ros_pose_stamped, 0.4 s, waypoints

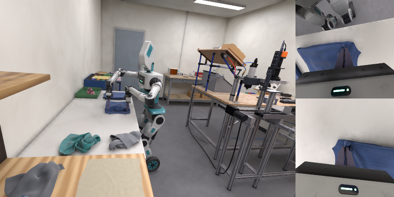R 527 106 861, 5 26 -96, -17 -95 -26, 5. L 331 151 861, -4 -25 -97, 17 95 -25, 3. Base. Camera 684 1626 1455, -35 -89 -29, -94 34 9
right_pose: {position: {x: 0.5267, y: 0.1058, z: 0.8607}, orientation: {x: -0.987, y: 0.087, z: -0.012, w: 0.133}}
right_gripper: {position: 0.0055}
left_pose: {position: {x: 0.3306, y: 0.1507, z: 0.8607}, orientation: {x: -0.090, y: -0.988, z: 0.127, w: 0.011}}
left_gripper: {position: 0.0035}
base: {forward: 0.0000, left: 0.0000, turn_left: 0.000}

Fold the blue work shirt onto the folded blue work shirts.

right_pose: {position: {x: 0.5275, y: 0.1107, z: 0.8568}, orientation: {x: -0.989, y: 0.088, z: -0.010, w: 0.122}}
right_gripper: {position: 0.0034}
left_pose: {position: {x: 0.3315, y: 0.1595, z: 0.8566}, orientation: {x: -0.089, y: -0.986, z: 0.139, w: 0.010}}
left_gripper: {position: 0.0012}
base: {forward: 0.0001, left: 0.0000, turn_left: 0.000}
